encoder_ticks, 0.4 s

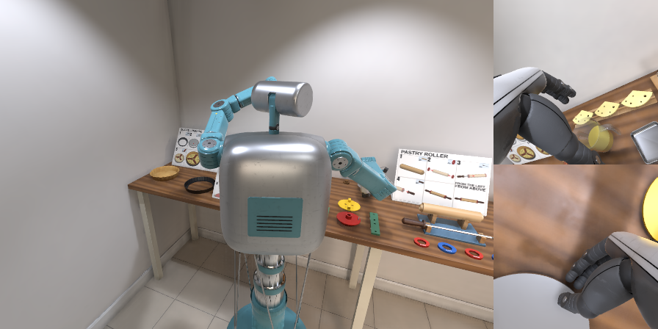R joints 21 51 -6 77 43 -81 -148, 467 -593 890, 62 -48 -62, -49 38 -79, 17, tips 15 31 124, 21 63 125, 4 63 125. L joints 115 4 -74 73 69 -99 65, 530 -21 1293, 0 0 -100, -100 0 0, 96, tips 15 12 123, 21 -106 124, 4 -106 125. Torso joints 368. Base. Camera -829 51 1585, 92 5 -38, 5 -100 -1
2292,2629,1983,2925,2535,1122,359,17,15,31,124,21,63,125,4,63,125,3353,2092,1208,2878,2834,925,2788,96,15,12,123,21,-106,124,4,-106,125,368,0,0,2048

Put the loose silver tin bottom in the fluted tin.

2342,2618,1961,2863,2528,1133,329,17,16,31,124,21,63,125,4,63,125,3353,2092,1208,2878,2834,925,2788,96,15,12,123,21,-106,124,4,-106,125,368,0,0,2048
